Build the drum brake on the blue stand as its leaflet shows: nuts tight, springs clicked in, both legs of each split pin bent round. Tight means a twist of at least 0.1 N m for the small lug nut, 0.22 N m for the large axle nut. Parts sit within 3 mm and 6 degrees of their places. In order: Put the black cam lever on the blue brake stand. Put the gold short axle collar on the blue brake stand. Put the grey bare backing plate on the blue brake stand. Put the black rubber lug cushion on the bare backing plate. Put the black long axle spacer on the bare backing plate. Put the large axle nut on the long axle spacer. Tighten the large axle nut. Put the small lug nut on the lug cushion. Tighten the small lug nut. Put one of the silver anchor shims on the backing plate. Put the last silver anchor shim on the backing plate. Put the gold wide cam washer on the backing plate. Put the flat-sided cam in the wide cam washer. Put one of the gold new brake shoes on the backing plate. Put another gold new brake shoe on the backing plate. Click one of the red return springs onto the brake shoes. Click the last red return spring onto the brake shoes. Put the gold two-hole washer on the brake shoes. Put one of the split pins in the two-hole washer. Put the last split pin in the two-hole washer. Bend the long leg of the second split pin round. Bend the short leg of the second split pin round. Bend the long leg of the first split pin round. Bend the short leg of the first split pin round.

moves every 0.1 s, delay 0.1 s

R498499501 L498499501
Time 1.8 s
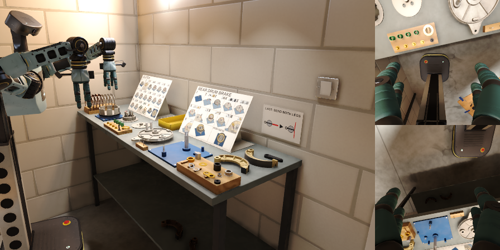C518 R389565530500600500459500591112t519434631i519566631m481566631r481434631e333533484 L390565633500600500541500409112t519566631i519434631m481434631r481566631e335531682

B500500506
B500500521
L499500501 B500500540
R499499502 B500500553
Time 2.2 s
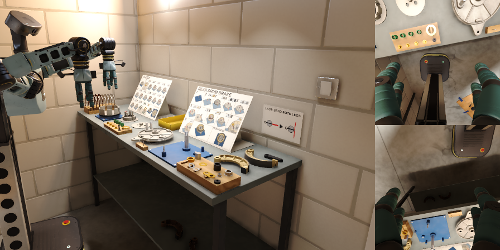C518 R394565538500600500452500588112t519434631i519566631m481566631r481434631e339533487 L387564641500600500547500412112t519566631i519434631m481434631r481566631e330531685

B500500555
B500500546
B500500530
hold
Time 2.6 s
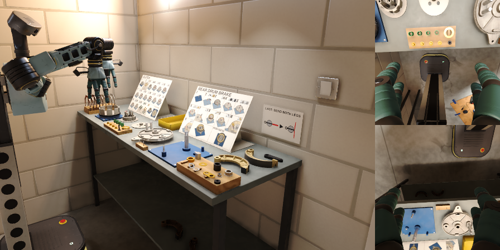C518 R399565552500600500442500582112t519434631i519566631m481566631r481434631e353533495 L381565654500600500557500418112t519566631i519434631m481434631r481566631e318531690

L498499498
hold
hold
hold
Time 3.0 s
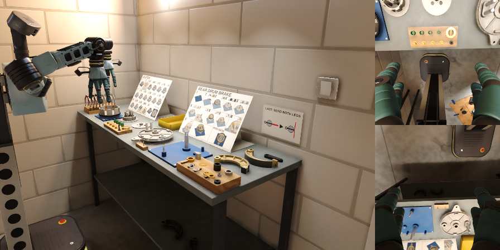C518 R399565551500600500443500582112t519434631i519566631m481566631r481434631e353533495 L381564653500600500557500418112t519566631i519434631m481434631r481566631e317531690

hold
R498496500e501497500 L498496500e501496499
R498489499e501490500 L498489499e501490499
R498480500e501480500 L498480500e501480499
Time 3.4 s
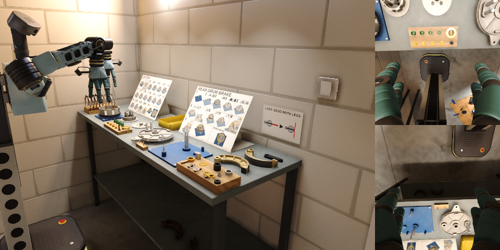C518 R399563552500600500443500582112t519434631i519566631m481566631r481434631e353532495 L381563653500600500557500418112t519566631i519434631m481434631r481566631e318530690

R498471500e502473501 L498471500e501473498
R498464501e504471501 L498464501e501468497
R498463501e503470501 L498464501e501467497
R499465500e503471501 L498466500e501468497
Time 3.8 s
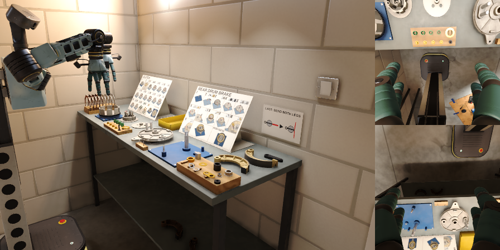C518 R399554552500600500443500582112t519434631i519566631m481566631r481434631e354524495 L381553653500600500557500418112t519566631i519434631m481434631r481566631e317521690

R499470500e501471501 L498470500e501471498
R499473500e501473500 L498472500e501473499
R498472500e501472500 L498472500e501473499
R498471500e501472500 L498472500e501472499
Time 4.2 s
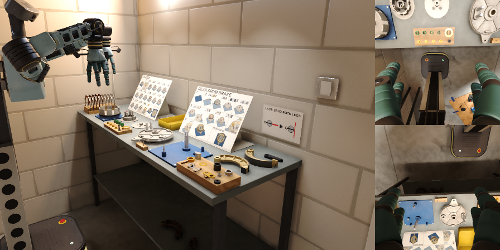C518 R399545552500600500443500582112t519434631i519566631m481566631r481434631e354515495 L381544653500600500557500418112t519566631i519434631m481434631r481566631e317511690

R498474500e499471500 L498475500e501473500
R498482500e498476500 L498482501e501479501
hold
hold
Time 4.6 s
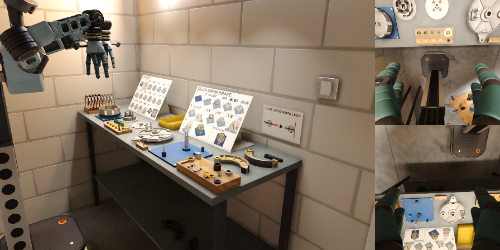C518 R399538552500600500443500582112t519434631i519566631m481566631r481434631e353506495 L381538653500600500557500418112t519566631i519434631m481434631r481566631e317504690

L499499500
L499499500
hold
hold
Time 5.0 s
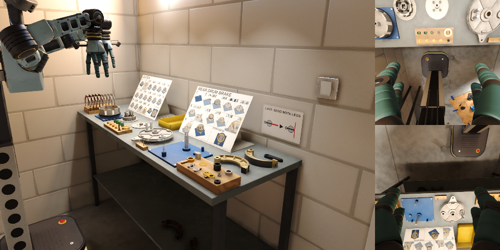C518 R399538552500600500443500582112t519434631i519566631m481566631r481434631e353506495 L381538653500600500557500418112t519566631i519434631m481434631r481566631e317504690

hold
B502497500
B506492500
B510486500
B514480500
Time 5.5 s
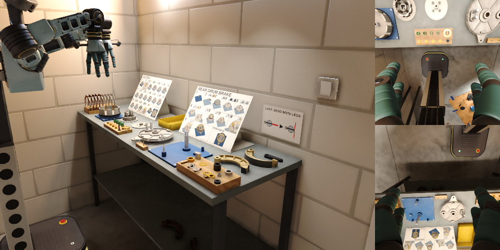C518 R402538551500600500443500582112t519434631i519566631m481566631r481434631e357506494 L384537652500600500557500418112t519566631i519434631m481434631r481566631e321504689

B518475500
B522469500
B526464500
B529459500
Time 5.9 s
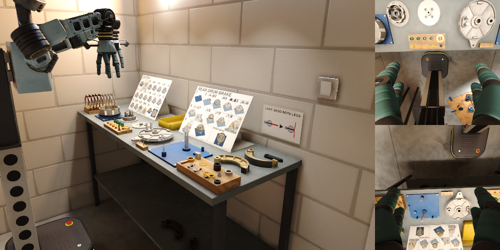C518 R417538546500600500443500582112t519434631i519566631m481566631r481434631e371506489 L398538647500600500557500418112t519566631i519434631m481434631r481566631e335504684

B532455499
B535451499
B538448500
B540445500
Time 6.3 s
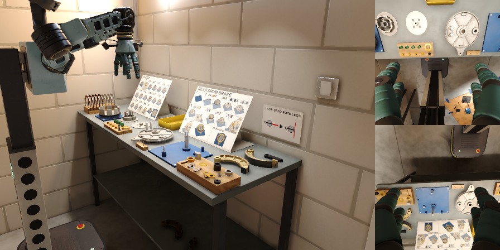C518 R440538537500600500443500582112t519434631i519566631m481566631r481434631e393506481 L422538638500600500557500418112t519566631i519434631m481434631r481566631e358504676

B541442500
B542440499
R498499500 B544439499
B545438499
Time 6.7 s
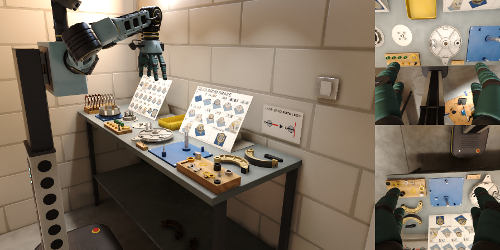C518 R472538525500600500443500582112t519434631i519566631m481566631r481434631e422506470 L454538627500600500557500418112t519566631i519434631m481434631r481566631e387504665

B545438500
B544438500
B543439500
B542440500
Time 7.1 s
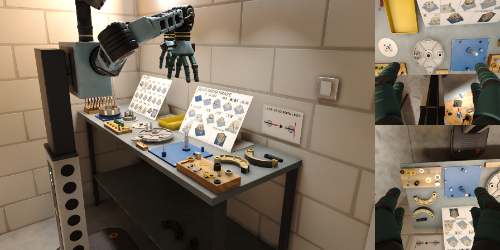C518 R498538516500600500443500582112t519434631i519566631m481566631r481434631e451506460 L480538617500600500557500418112t519566631i519434631m481434631r481566631e416504655

B541443500
B539446499
B537449499
B534452500
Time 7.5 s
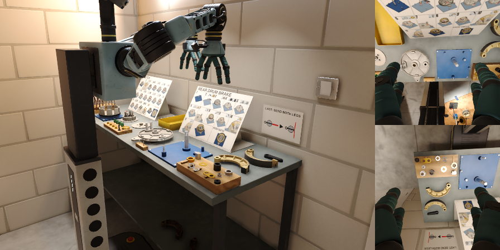C518 R524538506500600500443500582112t519434631i519566631m481566631r481434631e477506450 L507538608500600500557500418112t519566631i519434631m481434631r481566631e443504646

B531456500
B528460500
B525465499
B521471500
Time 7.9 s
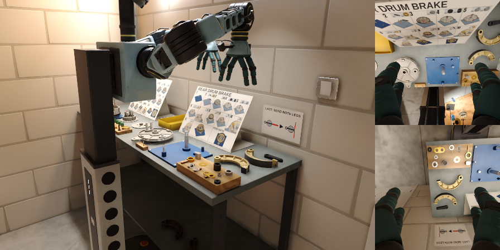C518 R544538499500600500443500582112t519434631i519566631m481566631r481434631e497506443 L526538600500600500557500418112t519566631i519434631m481434631r481566631e462504639

B517476500
B513482500
B509488500
B505494500
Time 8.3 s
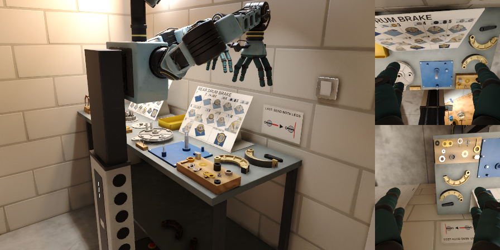C518 R553538496499600500443500582112t519434631i519566631m481566631r481434631e506506440 L536538597500600500557500418112t519566631i519434631m481434631r481566631e471504635

hold
hold
hold
hold
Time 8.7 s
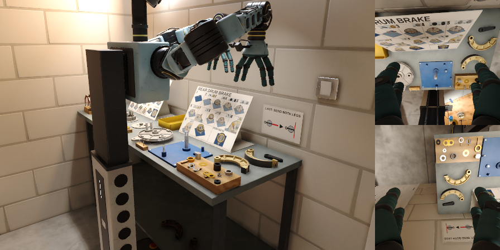C518 R553538496500600500443500582112t519434631i519566631m481566631r481434631e507506440 L535538597500600500557500418112t519566631i519434631m481434631r481566631e472504635

hold
R505511507500505500500t500507500i500493500m500493500r500507500e504494503 L489506507e490497512
R510523515500511500500t500512500i500488500m500488500r500512500e511493506 L475512515e480498526
R516537525500518500500t500511500i500489500m500489500r500511500e523499510 L460519525e469503540
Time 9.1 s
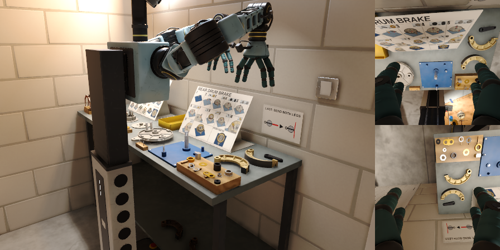C518 R556542498499600500448500586098t519443631i519558632m481558632r481442632e508505440 L532540599500600501557500418112t519566631i519434631m481434631r481566631e470503638

R521546532500523499500t500511499i500489499m500489499r500511499 L451524532e462509545
R525552535500526499500t500511500i500489500m500489500r500511500 L446527535
R527555536500527499500t500511500i500489500m500489500r500511500 L445528535
R527556536501527499500t500512500i500488500m500488500r500512500 L444528534
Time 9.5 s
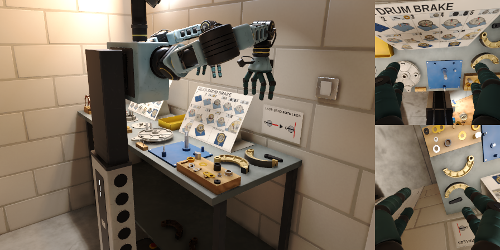C518 R563556507499600499470500595076t519455631i519547631m481547631r481453631e520511445 L518547609501600500557500418112t519566631i519434631m481434631r481566631e457507653

R526556536501527499500t500512500i500489500m500489500r500511500 L444528534
R526555536501527499500t500512500i500489500m500489500r500511500e537566531 L443528535
R525555536500527498500t500511500i500488500m500488500r500512500e531565536 L442529535
R526555537500527498500t500505500i500489500m500489500r500511500e525557538 L443529536
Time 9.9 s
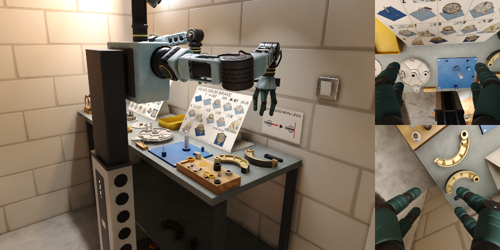C518 R573576520498600500503500600045t519471631i519532631m481532631r481468631e533531454 L499557621501600500556499417112t519566631i519434631m481434631r481566631e439513663

R526556537499527498500t500504500i500495500m500495500r500505500e521550540 L443529535
R526556537500527498500i500498499m500498499r500502499e517545542 L443529535
R526556537500527498500t500506499i500493498m500493498r500507498 L443529535
R526555536500527498500t500501500i500499500m500499500r500501500 L443529535
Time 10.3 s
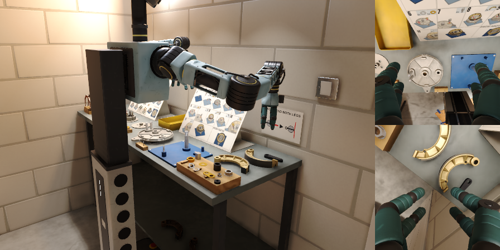C518 R581591530499600500528500596037t519474631i519527631m481527631r481473631e539546467 L484565631501600500556499417112t519566631i519434631m481434631r481566631e417519668

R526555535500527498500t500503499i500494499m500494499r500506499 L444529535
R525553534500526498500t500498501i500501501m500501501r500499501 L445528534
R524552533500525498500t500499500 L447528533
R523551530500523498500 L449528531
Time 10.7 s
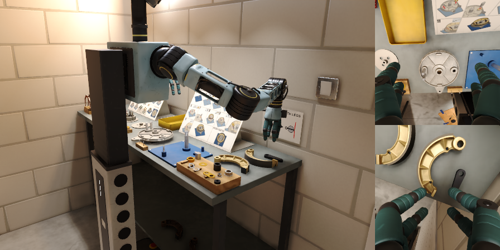C518 R589609541499600500554501584034t519475631i519525631m481525631r481475631e541556481 L467575642501600500556499417112t519566631i519434631m481434631r481566631e393523664

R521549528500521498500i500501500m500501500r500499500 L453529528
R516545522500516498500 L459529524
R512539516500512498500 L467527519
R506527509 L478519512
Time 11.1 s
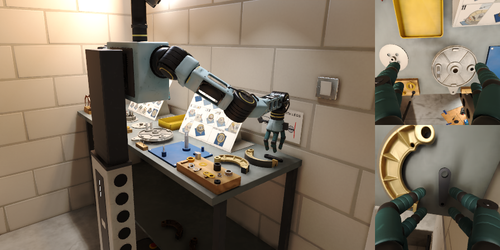C518 R595625549499600500571501571035t519474631i519526631m481526631r481474631e542561494 L453585651500600499556499417112t519566631i519434631m481434631r481566631e377524655

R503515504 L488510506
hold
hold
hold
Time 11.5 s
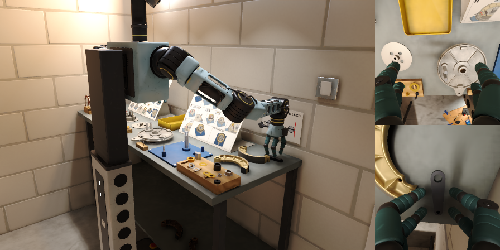C518 R596628550500600500572500570035t519474631i519526631m481526631r481474631e541562497 L451587652500600500557500417112t519566631i519434631m481434631r481566631e375524653

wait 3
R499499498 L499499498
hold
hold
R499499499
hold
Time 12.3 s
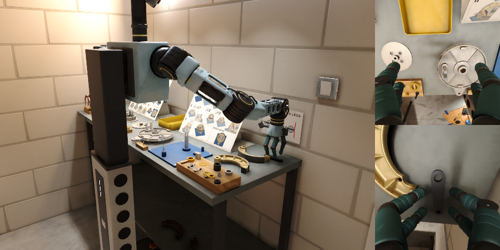C518 R596627550500600500572500570035t519474631i519526631m481526631r481474631e541562496 L451587652500600500557500418112t519566631i519434631m481434631r481566631e375524653

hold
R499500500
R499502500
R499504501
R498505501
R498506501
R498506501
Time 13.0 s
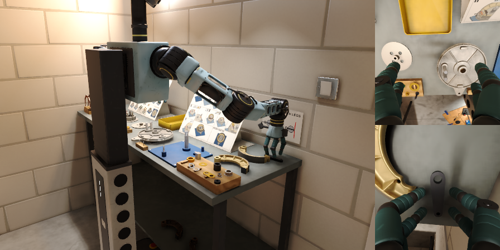C518 R595629550500600500572500570035t519474631i519526631m481526631r481474631e541563497 L451587652500600500557500418112t519566631i519434631m481434631r481566631e375524653

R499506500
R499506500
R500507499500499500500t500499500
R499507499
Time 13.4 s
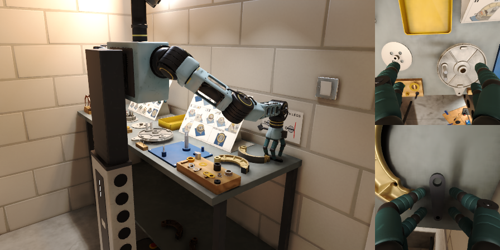C518 R595631550500600500572500570035t519475631i519526631m481526631r481474631e541563498 L451587652500600500557500418112t519566631i519434631m481434631r481566631e375524653

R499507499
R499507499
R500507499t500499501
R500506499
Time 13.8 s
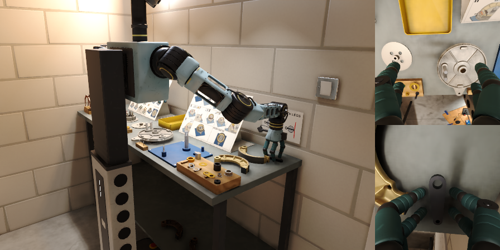C518 R595633550500600500571500570036t519474631i519526631m481526631r481474631e540564499 L451587652500600500557500418112t519566631i519434631m481434631r481566631e375524653

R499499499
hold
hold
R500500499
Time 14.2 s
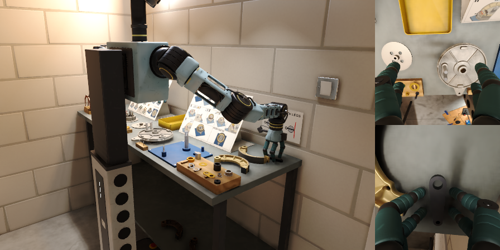C518 R595633550500600500571500570036t519474632i519526631m481526631r481474631e540564499 L451587652500600500557500418112t519566631i519434631m481434631r481566631e375524653

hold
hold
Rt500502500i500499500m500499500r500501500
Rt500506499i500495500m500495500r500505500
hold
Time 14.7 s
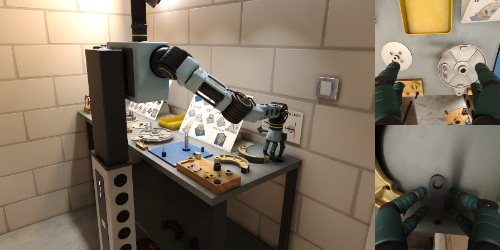C518 R595633550500600500571500570033t519476631i519525631m481524631r481475631e540564499 L451587652500600500557500418112t519566631i519434631m481434631r481566631e375524653

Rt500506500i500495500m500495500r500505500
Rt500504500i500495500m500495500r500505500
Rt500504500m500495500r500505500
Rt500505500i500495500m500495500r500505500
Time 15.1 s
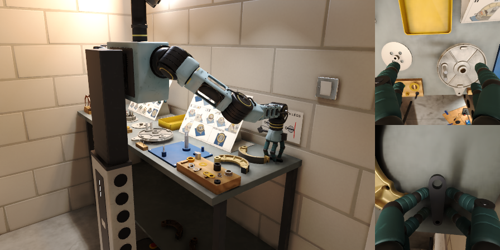C518 R595633550500600500571500570023t519481631i519520631m481519631r481481631e540564499 L451587652500600500557500418112t519566631i519434631m481434631r481566631e375524653

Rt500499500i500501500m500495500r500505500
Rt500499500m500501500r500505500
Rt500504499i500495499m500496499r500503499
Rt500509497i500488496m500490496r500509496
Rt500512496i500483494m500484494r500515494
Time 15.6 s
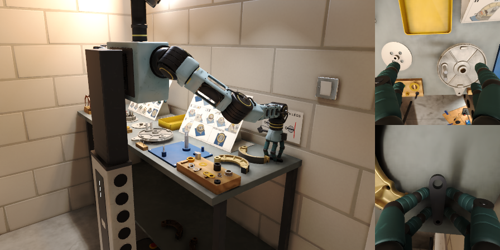C518 R595633550500600500571500570021t519482631i519519631m481517631r481484631e540564499 L451587652500600500557500418112t519566631i519434631m481434631r481566631e375524653

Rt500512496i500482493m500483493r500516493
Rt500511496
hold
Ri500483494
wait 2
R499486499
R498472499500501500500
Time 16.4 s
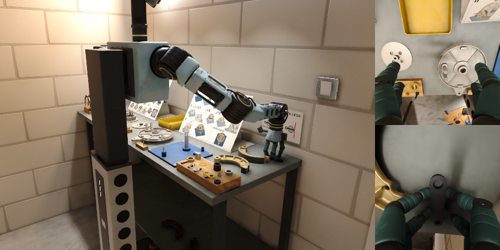C518 R595633550500600500571500570019t519483631i519519631m481516631r481485631e540564499 L451587652500600500557500418112t519566631i519434631m481434631r481566631e375524653

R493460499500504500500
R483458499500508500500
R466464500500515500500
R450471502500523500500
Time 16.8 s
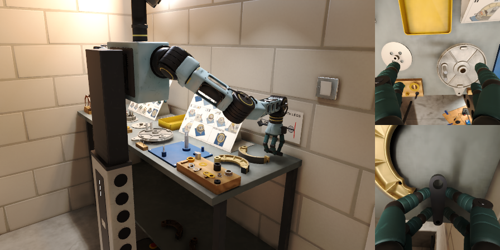C518 R591621550501600500576499565019t519483631i519519631m481516631r481485631e541562492 L451587652500600500557500418112t519566631i519434631m481434631r481566631e375524653

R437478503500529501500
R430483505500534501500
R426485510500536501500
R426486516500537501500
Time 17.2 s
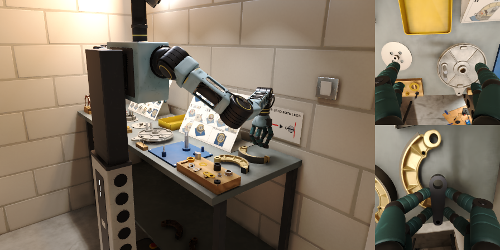C518 R574615552501600500591499541019t519483631i519519631m481516631r481485631e536566484 L451587652500600500557500418112t519566631i519434631m481434631r481566631e375524653

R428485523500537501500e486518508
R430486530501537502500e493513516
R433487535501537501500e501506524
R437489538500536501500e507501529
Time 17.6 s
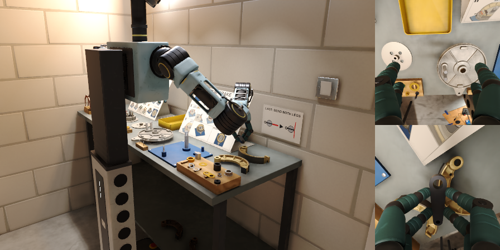C518 R552611559501600500600499502019t519483631i519519631m481516631r481485631e532571487 L451587652500600500557500418112t519566631i519434631m481434631r481566631e375524653

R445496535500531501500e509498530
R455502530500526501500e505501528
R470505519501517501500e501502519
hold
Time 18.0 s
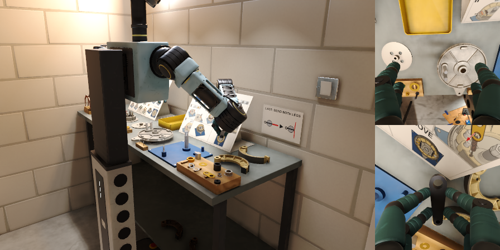C518 R534610571500600500594499466019t519483631i519519631m481516631r481485631e534571496 L451587652500600500557500418112t519566631i519434631m481434631r481566631e375524653

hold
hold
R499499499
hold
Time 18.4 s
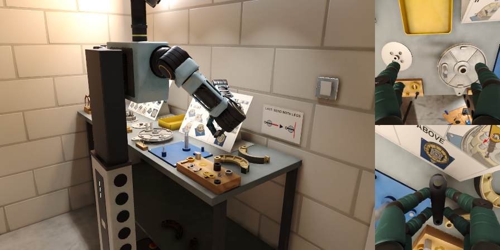C518 R532611572500600500593500464019t519483631i519519631m481516631r481485631e534571497 L451587652500600500557500418112t519566631i519434631m481434631r481566631e375524653

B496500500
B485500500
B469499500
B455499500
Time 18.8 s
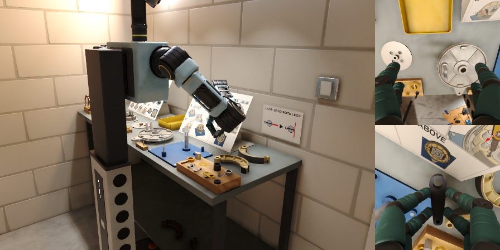C518 R530611571499600500593501464019t519483631i519519631m481516631r481485631e529571493 L449587651499600499557500418112t519566631i519434631m481434631r481566631e369524649

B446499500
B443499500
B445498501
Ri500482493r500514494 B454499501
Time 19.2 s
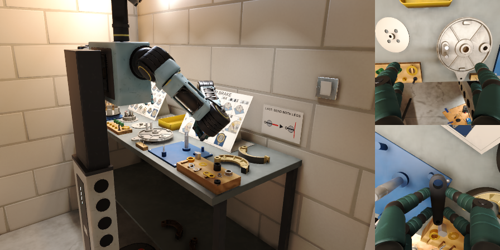C518 R510610556500600501593500464019t519483631i519519631m481516631r481485631e511571480 L429586636500600500557500418112t519566631i519434631m481434631r481566631e351524636

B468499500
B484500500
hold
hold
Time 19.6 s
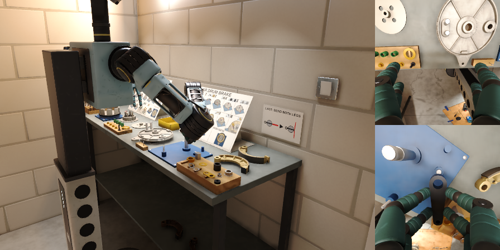C518 R501610550500600501593500464019t519483631i519518631m481516631r481485631e504571475 L419586629500600500557500418112t519566631i519434631m481434631r481566631e344524631

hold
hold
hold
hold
